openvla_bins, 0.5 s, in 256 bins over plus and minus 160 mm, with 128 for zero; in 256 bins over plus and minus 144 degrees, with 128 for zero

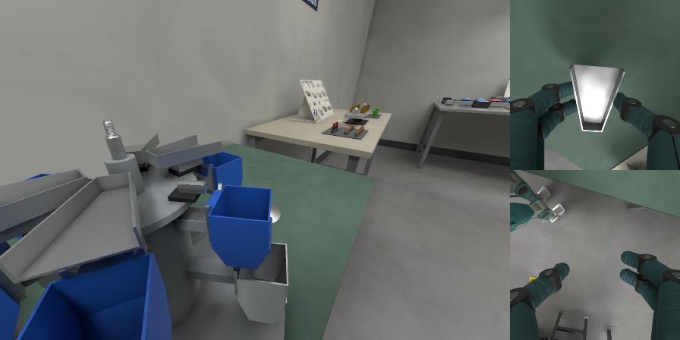R 328 -162 165, 0 90 43, 33 -40 85, 60, tips 0 -39 146, 12 38 146, -12 38 146. L -669 212 99, -2 90 43, 99 -3 10, 38, tips 0 28 145, 12 -29 146, -12 -25 146. Base. Head -18 26. Camera 314, 0 -90 -44

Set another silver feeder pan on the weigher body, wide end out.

128 128 128 128 128 128 123 128 128 128 128 128 128 128 128 128 171 43 107 128 138 133 46 128 128 128 128 128 128 128 128 128 128 128 128 128 128
